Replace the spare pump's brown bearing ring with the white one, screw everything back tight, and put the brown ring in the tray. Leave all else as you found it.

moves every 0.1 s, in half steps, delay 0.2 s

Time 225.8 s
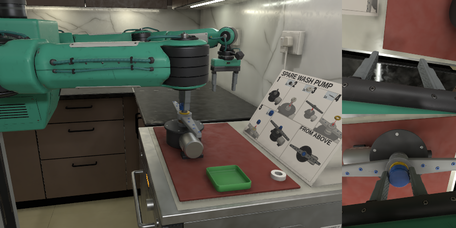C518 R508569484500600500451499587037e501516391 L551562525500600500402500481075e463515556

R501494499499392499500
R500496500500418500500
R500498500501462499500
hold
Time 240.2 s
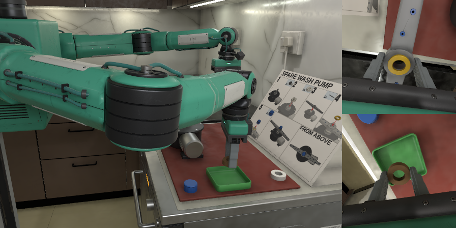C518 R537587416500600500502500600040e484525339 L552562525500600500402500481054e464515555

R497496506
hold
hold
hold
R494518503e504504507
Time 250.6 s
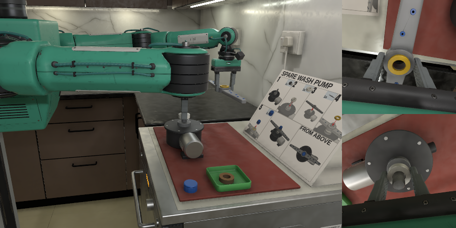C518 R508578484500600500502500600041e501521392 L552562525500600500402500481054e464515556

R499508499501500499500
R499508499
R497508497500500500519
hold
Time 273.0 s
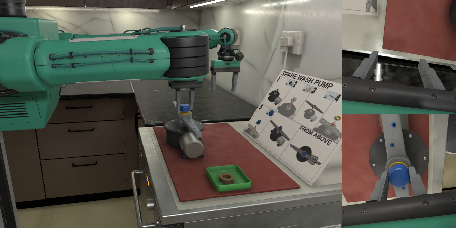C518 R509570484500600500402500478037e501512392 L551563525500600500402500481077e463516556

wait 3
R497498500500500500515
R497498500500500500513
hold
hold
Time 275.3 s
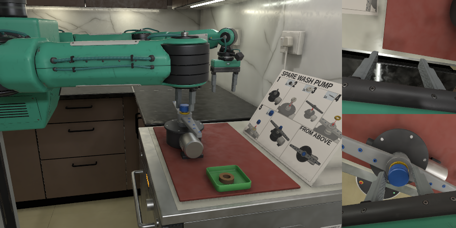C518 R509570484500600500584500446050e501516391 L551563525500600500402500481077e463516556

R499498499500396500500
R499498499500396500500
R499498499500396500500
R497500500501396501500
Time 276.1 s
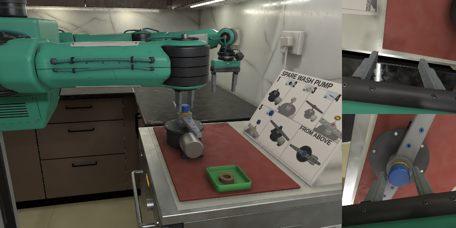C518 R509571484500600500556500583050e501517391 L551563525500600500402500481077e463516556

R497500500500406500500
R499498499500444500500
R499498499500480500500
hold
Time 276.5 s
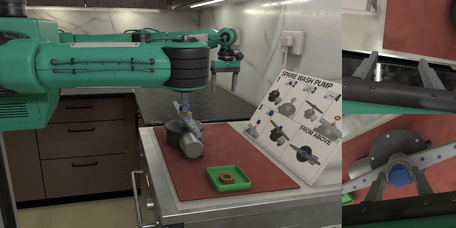C518 R509571484500600500489500599050e501517391 L551563525500600500402500481077e463516556

R497498500500500500460
R497498500500502500460
R499498499501500499460
R499498499501500499490
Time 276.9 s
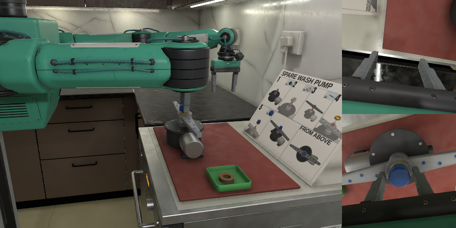C518 R509571484499600500485500599038e501517391 L551563525500600500402500481077e463516556

R499498499500510500490
R499498499500548500490
R499498499500584500500
R499498499500602500500e500494503
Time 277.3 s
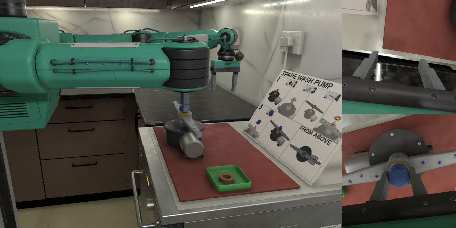C518 R509571484500600500492500600037e501517391 L551563525500600500402500481077e463516556

R499498499500604500500
R499498499500604500500
R499498499500604500500
R499498499500604500500
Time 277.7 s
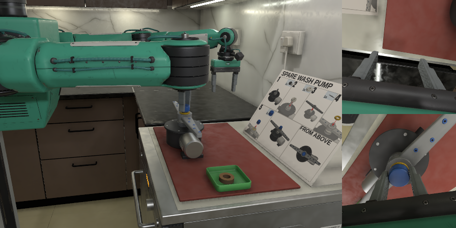C518 R509571484500600500561500579037e501516391 L551563525500600500402500481077e463515556

R499500499500604500500
R499498499500604500500
R497498500500604500500
R497498500500604500500
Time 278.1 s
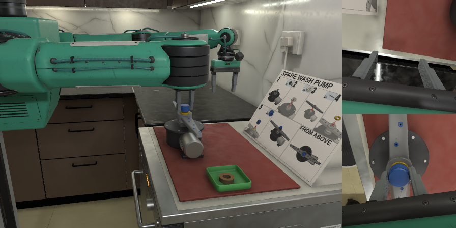C518 R509571484500600500599500513037e501516391 L551563525500600500402500481077e463515556

R499498499500604500500
R499498499500604500500e500494506
R499498499500604500500
R499498499500604500500
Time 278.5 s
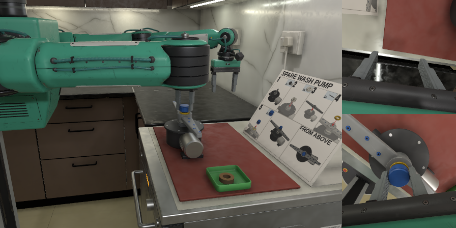C518 R509571484500600500581500441037e501515391 L551563525500600500402500481077e463516556

R499498499500604500500
R499498499500604500500
R499498499500604500500
R499498499500606500500
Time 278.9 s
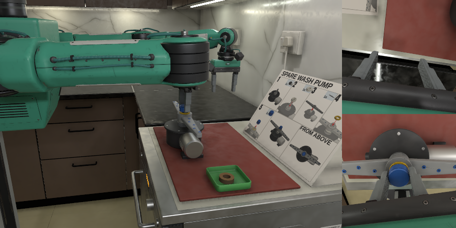C518 R509571484500600500517500401037e501515391 L551563525500600500402500481077e463516556

R499498499500604500500
R499498499500602500500
R499498499500604500500e500494506
R499498499500604500500
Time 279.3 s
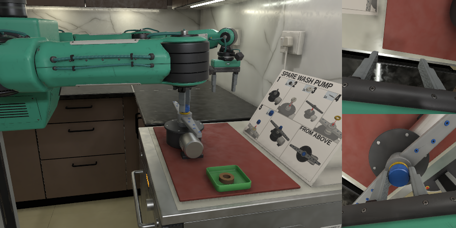C518 R509571484500600500443500418037e501515391 L551563525500600500402500481077e463516556

R499498499500594500500
R499498499500556500500
R499498499500520500500
R499498499500504500500
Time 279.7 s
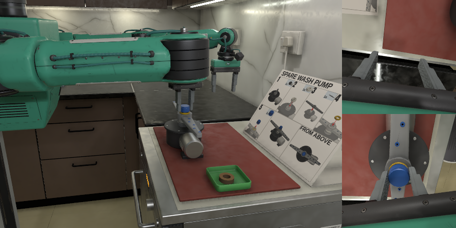C518 R509571484500600500404500474037e501513391 L551563525500600500402500481077e463516556

hold
hold
R499498499500500500514
R499498499500500500513
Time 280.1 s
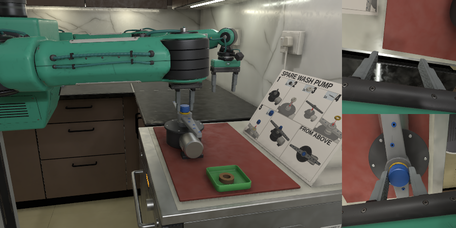C518 R509571484500600500403500477037e501513391 L551563525500600500402500481077e463516556

hold
hold
R497498500500490500500
R497498500500452500500
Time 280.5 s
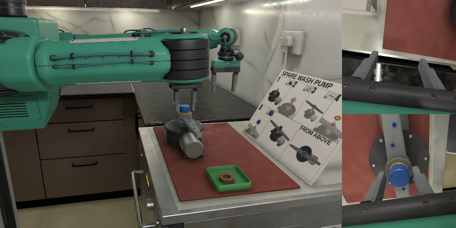C518 R509571484500600500403500477050e501513391 L551563525500600500402500481077e463516556

R496498499500416500500
R497498500501398499500
R499498499501396499500
R499498499500396500500
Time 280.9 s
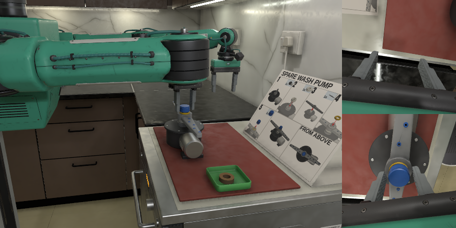C518 R508571484500600500420500439050e501514391 L551563525500600500402500481077e463516556

R497498500500398500500
R497498500500396500500
R499498499500396500500
R499498499500396500500
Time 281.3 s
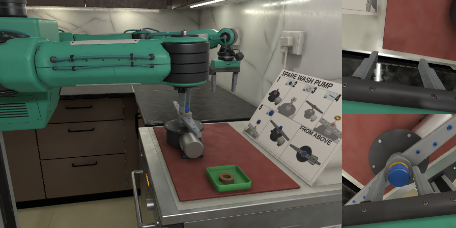C518 R509571484500600500485500401050e501515391 L551563525500600500402500481077e463516556

R497500500500396500500e500500503
R497500500500398500500
R497498500500398500500
R499498499500396500500
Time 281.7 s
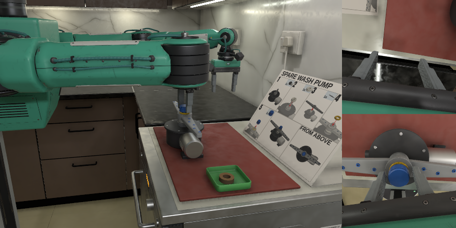C518 R509571484500600500559500419050e501515392 L551563525500600500402500481077e463516556

R499498499501396499500
R497498497501398499500
R497498497500396500500
R497498500500394500500
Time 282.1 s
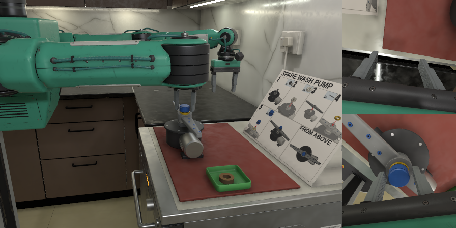C518 R509571484500600500598500482050e501516391 L551563525500600500402500481077e463516556

R497498500500394500500
R497498500500398500500
R499498499500398500500
R499498499500396500500
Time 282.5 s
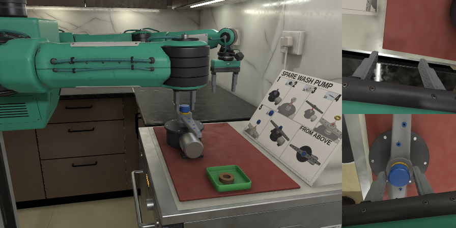C518 R509571484500600500583500556050e501517391 L551563525500600500402500481077e463516556

R499498499500394500500
R500498500500396500500
R500498500500406500500
R499498499500442500500
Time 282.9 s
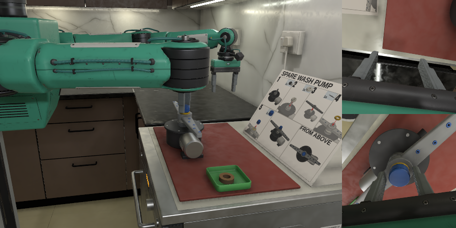C518 R509571484500600500520500598050e501517391 L551563525500600500402500481077e463516556

hold
hold
R497498500500500500460
R497498500500500500460
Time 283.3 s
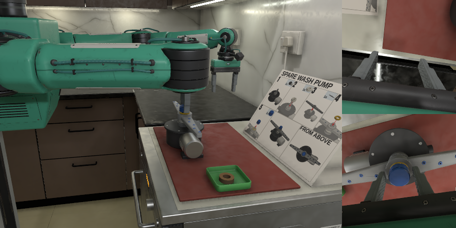C518 R509571484500600500485500599050e501518391 L551563525500600500402500481077e463516556

R499498499499500499463
hold
R499498499500510500500
R499498499500546500500e500496503
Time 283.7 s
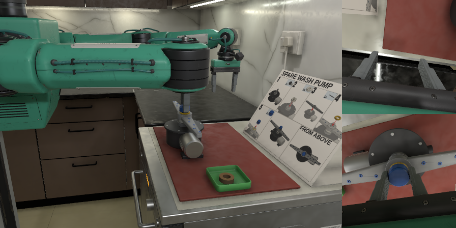C518 R509571484500600500485500599037e501518391 L551563525500600500402500481077e463516556

R497498500500584500500
R497498500500600500500
R497498500500600500500
R497500500500602500500
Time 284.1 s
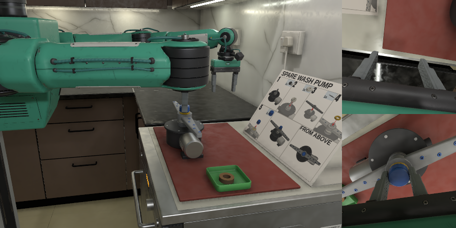C518 R509571484500600500527500596037e501517391 L551563525500600500402500481077e463515556

R497500500500602500500
R497500500500602500500
R497500500500602500500e500498503
R497500500500602500500
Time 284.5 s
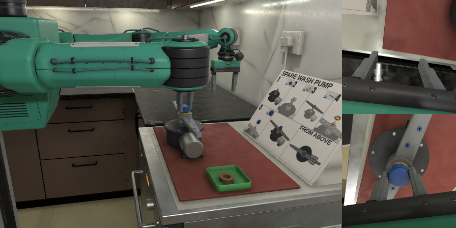C518 R509571484500600500586500552037e501517391 L551563525500600500402500481077e463515556

R499500501500602500500
R500500500500602500500
R500500500500602500500
R500500500500602500500
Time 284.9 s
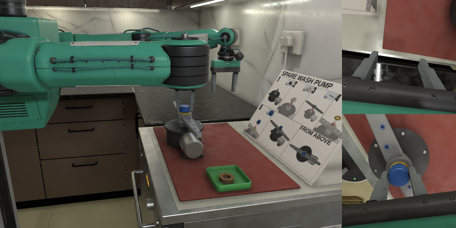C518 R509571484500600500598500479037e501516391 L551563525500600500402500481077e463515556

R500500500500602500500e500498503
R500500500500602500500
R499500499500602500500
R499500499500602500500
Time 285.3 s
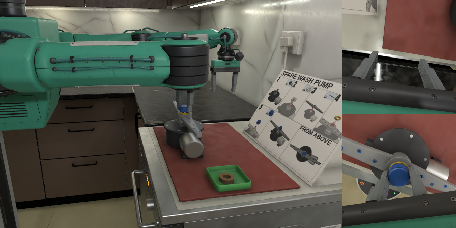C518 R509571484500600500557500418037e501515392 L551563525500600500402500481077e463515556

R499500499500604500500
R500500500501602499500
R501500499501600499500e500496503
R500500500500594500500
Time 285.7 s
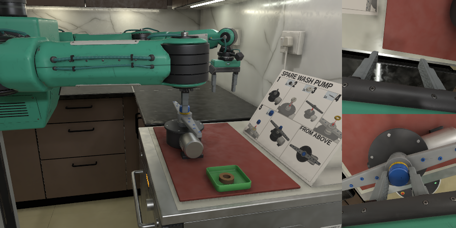C518 R508571484500600500485500401037e501515391 L551563525500600500402500481077e463515556

R500500500500584500500
R499500499501572499500
R499498499500564500500
R499498499500560500500
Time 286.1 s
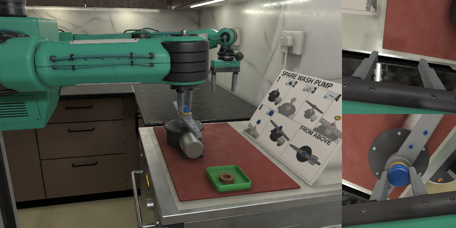C518 R509572484500600500428500430037e501514391 L551563525500600500402500481077e463515556

R497498500500552500500
R497498500500544500500
R497498500500538500500
R499498499500524500500
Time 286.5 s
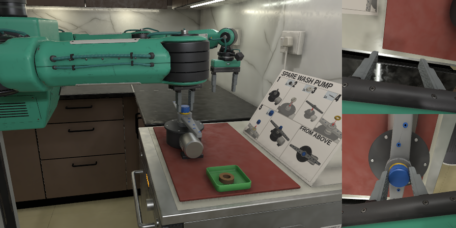C518 R509572484500600500407500463037e501514391 L551563525500600500402500481077e463515556

hold
R499498499500504500500
hold
R499498499500504500523
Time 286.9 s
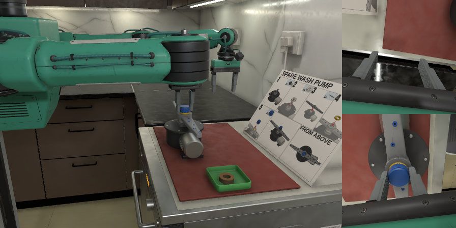C518 R509572484500600500403500475037e501514391 L551563525500600500402500481077e463515556

hold
hold
hold
R499494499500498500500
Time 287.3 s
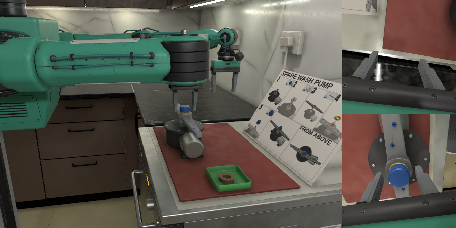C518 R509572484500600500403500477060e501514391 L551563525500600500402500481077e463515556

R497472497500492500500
R491446497500482500520
R474424495500454500500
R453418491500430500500
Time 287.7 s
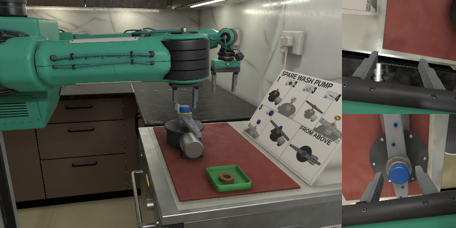C518 R508566484500600500404500471072e501512391 L551563525500600500402500481077e463515556

R436432485500424500500
R431454482500432500500
R445472485500454500500
R462484490500474500500
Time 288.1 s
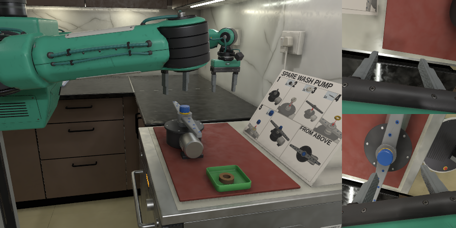C518 R496552481500600500431500427080e500505389 L551563525500600500402500481077e463515556

R479492496
hold
hold
hold
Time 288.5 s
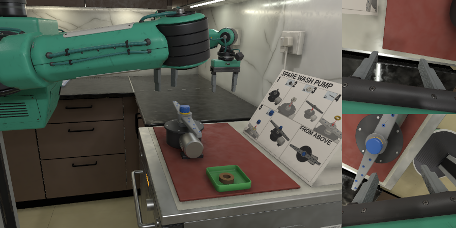C518 R492550480500600500440500420080e500504388 L551563525500600500402500481077e463515556

hold
hold
hold
hold
